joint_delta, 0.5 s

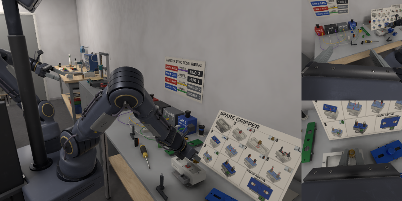R joints 82 27 49 120 30 -19 111, 447 -483 991, 69 -25 -68, -35 -94 0, 18. L joints 25 -31 -29 113 38 86 77, 250 340 1284, 69 -58 -43, -66 -75 -5, 110. Torso joints 591. Base. Camera -253 -835 1497, 71 63 -30, 67 -75 0

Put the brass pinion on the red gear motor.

R467518507550485432520482 L500500499500500500499500
